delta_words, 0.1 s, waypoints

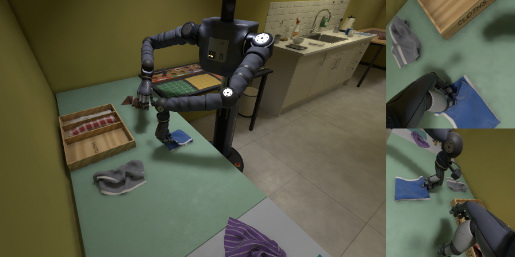R -254 580 983, 0 100 0, -12 0 -99, 80, tips 15 -1 124, 21 94 125, 4 94 125, -13 95 121, -27 94 107. L -122 690 805, 48 82 32, 64 -57 51, 0, tips 16 -40 126, 23 -53 126, 4 -55 126, -13 -47 122, -27 -49 109. Base. Camera 732, 1 61 79, 100 -2 0

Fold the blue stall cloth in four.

R right 1 near 1 open 1t500500500i500500500r500500500l500502500 L left 1 down 2 near 1 tipaway 0t502475490i497515494m500507497r500500500l500500500 B500500500
